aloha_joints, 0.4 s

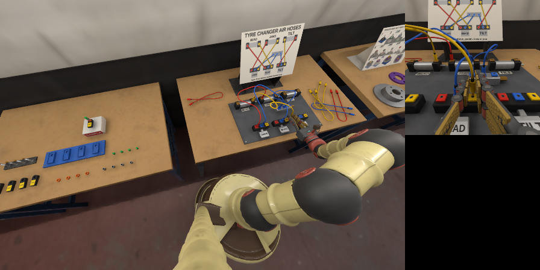R joints 50 23 61 71 99 72 24, 621 -295 94, 89 40 -22, 42 -91 3, 12. Torso joints 253. Base. Camera 36 197 862, 41 8 -91, 18 -98 0
[0.869, 0.398, 1.061, 1.241, 1.730, 1.254, 0.412, 0.09, 0.253, 0.000, 0.000, 0.000]

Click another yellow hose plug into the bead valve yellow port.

[0.869, 0.407, 1.061, 1.235, 1.731, 1.255, 0.408, 0.00, 0.253, 0.000, 0.000, 0.000]
